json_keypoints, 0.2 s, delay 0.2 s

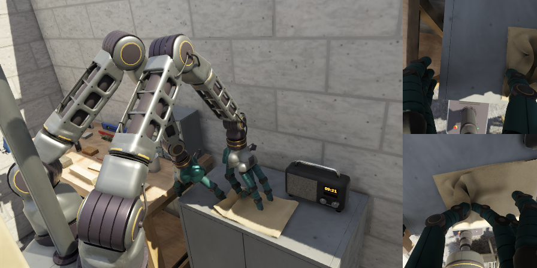R 693 -124 65, -1 -2 -100, -11 -99 2, 0, tips 0 -15 233, 37 125 232, 0 13 236, -37 125 232. L 637 75 23, 34 0 -94, 11 -99 3, 202, tips 0 119 232, 37 -117 235, 0 -117 235, -37 -117 235. Camera -234 -768 935, 67 60 -44, 61 -78 -13
{"right": {"points": [694.4, -122.0, 185.0, 694.5, -114.3, 64.8, 692.3, -134.2, 65.2], "thumb": [0.0, -14.6, 233.1], "index": [36.8, 124.9, 231.8], "middle": [0.0, 12.9, 236.1], "ring": [-36.8, 124.8, 231.8]}, "left": {"points": [595.3, 74.3, 135.4, 648.3, -35.4, 26.5, 624.8, 184.9, 18.8], "thumb": [0.0, 119.4, 231.7], "index": [36.8, -116.8, 234.5], "middle": [0.0, -116.8, 234.5], "ring": [-36.8, -116.8, 234.5]}}

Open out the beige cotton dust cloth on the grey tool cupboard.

{"right": {"points": [692.4, -121.9, 177.1, 692.9, -113.9, 57.0, 690.5, -134.3, 57.4], "thumb": [0.0, 2.2, 225.4], "index": [36.9, 125.3, 231.5], "middle": [0.0, -12.0, 224.3], "ring": [-36.9, 125.1, 231.6]}, "left": {"points": [595.1, 75.1, 130.1, 648.4, -34.7, 21.5, 625.0, 185.6, 13.6], "thumb": [0.0, 119.3, 231.6], "index": [36.8, -116.9, 234.5], "middle": [0.0, -116.9, 234.5], "ring": [-36.8, -116.9, 234.5]}}
